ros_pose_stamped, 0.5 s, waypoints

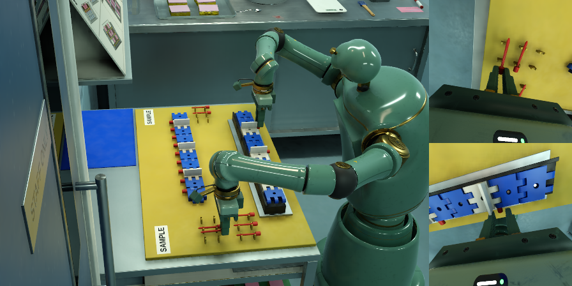R 486 -63 79, 0 1 -100, 10 -100 -1, 22. L 637 452 54, -1 1 -100, 11 -99 -1, 11. Base. Camera 753 1572 1083, -6 -83 -56, -100 5 4
right_pose: {position: {x: 0.4855, y: -0.0632, z: 0.0791}, orientation: {x: -0.999, y: -0.049, z: 0.000, w: 0.005}}
right_gripper: {position: 0.0225}
left_pose: {position: {x: 0.6374, y: 0.4515, z: 0.0537}, orientation: {x: -0.998, y: -0.055, z: 0.005, w: 0.006}}
left_gripper: {position: 0.0105}
base: {forward: 0.0000, left: 0.0000, turn_left: 0.000}

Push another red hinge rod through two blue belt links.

right_pose: {position: {x: 0.5074, y: -0.0824, z: 0.1083}, orientation: {x: -0.999, y: -0.049, z: 0.000, w: 0.005}}
left_pose: {position: {x: 0.5678, y: 0.3711, z: 0.1082}, orientation: {x: -0.998, y: -0.055, z: 0.002, w: 0.007}}
left_gripper: {position: 0.0005}
base: {forward: -0.0001, left: 0.0000, turn_left: 0.000}
